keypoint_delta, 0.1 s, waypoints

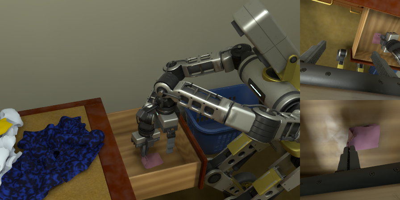R 6 1185 1121, -5 100 -2, 87 5 48, 3. L 66 862 890, 0 100 0, -31 0 95, 110. Camera 1802, 2 62 78, 100 -3 0

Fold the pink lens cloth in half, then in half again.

R519498512498500499489500494 L500500500
